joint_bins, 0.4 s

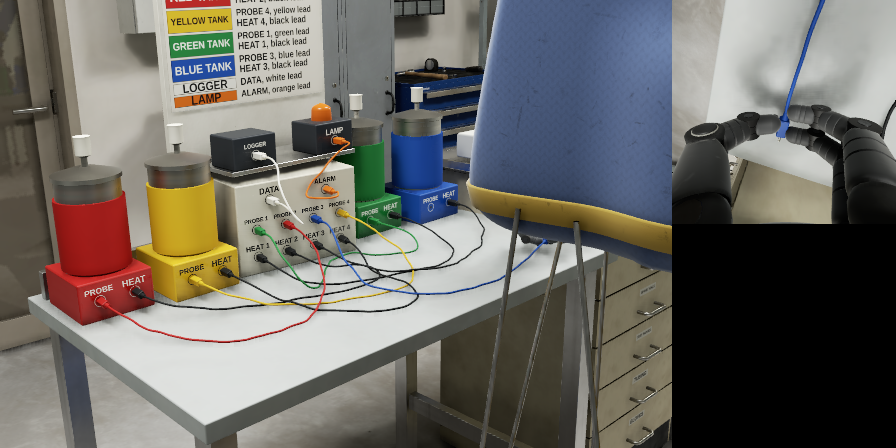R joints 82 86 -120 111 -57 -23 97, 448 -685 21, 2 -17 -98, 97 25 -3, 6, tips 0 -15 158, 15 13 159, -15 13 160. Torso joints 851. Base. Camera -270 896 575, 62 -73 -28, -77 -64 -3

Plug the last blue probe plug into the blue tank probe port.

136 134 139 133 115 130 89 0 128 128 128 128 128 128 128 128 128 128 128 128 128
